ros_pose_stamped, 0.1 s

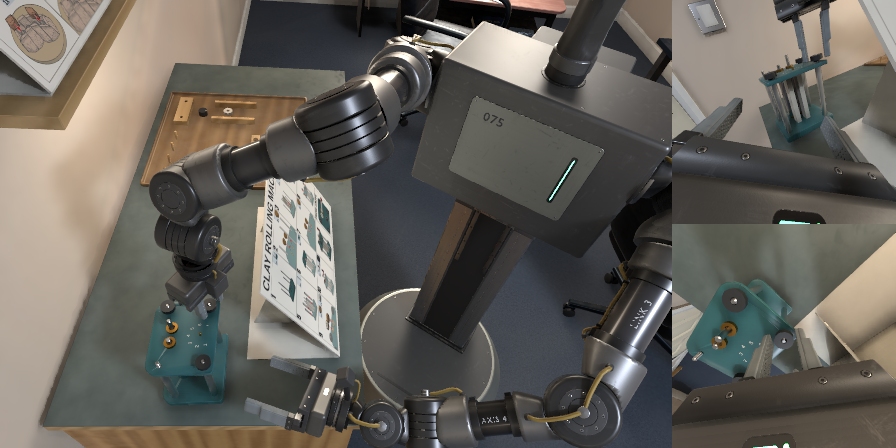R 561 -344 171, 0 0 -100, -100 -6 0, 32. L 600 -182 121, 29 -96 0, -83 -25 -50, 110. Base. Camera 808 41 920, -56 -31 -77, -56 83 7
right_pose: {position: {x: 0.5605, y: -0.3440, z: 0.1711}, orientation: {x: -0.729, y: 0.684, z: -0.001, w: 0.001}}
right_gripper: {position: 0.0323}
left_pose: {position: {x: 0.6003, y: -0.1822, z: 0.1209}, orientation: {x: 0.438, y: -0.553, z: 0.658, w: 0.262}}
left_gripper: {position: 0.1100}
base: {forward: 0.0000, left: 0.0000, turn_left: 0.000}

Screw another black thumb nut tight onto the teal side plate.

right_pose: {position: {x: 0.5606, y: -0.3443, z: 0.1709}, orientation: {x: -0.869, y: 0.494, z: -0.001, w: 0.001}}
left_pose: {position: {x: 0.6002, y: -0.1824, z: 0.1209}, orientation: {x: 0.438, y: -0.553, z: 0.658, w: 0.262}}
